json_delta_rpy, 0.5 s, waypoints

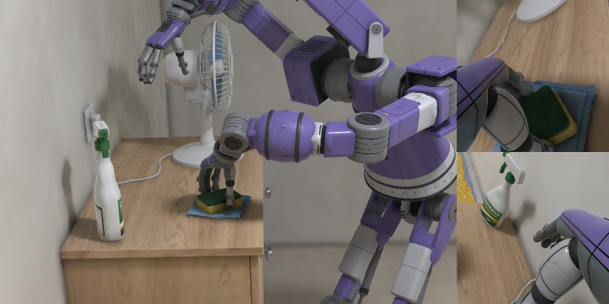R 518 -305 1252, 0 0 -100, 100 0 0, 96, tips 15 -12 123, 21 106 124, 4 106 125, -13 107 122. L 539 -96 980, 3 -1 -100, 23 97 0, 59, tips 15 -9 125, 21 -83 126, 4 -82 125, -13 -80 122. Camera 1671 1202 1693, -63 -70 -33, -73 68 -4

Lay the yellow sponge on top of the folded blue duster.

{"left": {"position": {"x": 0.0, "y": 0.0, "z": 2.6}, "grip": 0.76, "thumb": {"thumb_x": -0.3, "thumb_y": 7.3, "thumb_z": -0.8}, "index": {"index_x": 0.0, "index_y": -9.2, "index_z": 0.0}, "middle": {"middle_x": 0.0, "middle_y": -9.7, "middle_z": 0.0}, "ring": {"ring_x": 0.0, "ring_y": -12.0, "ring_z": -1.0}}}
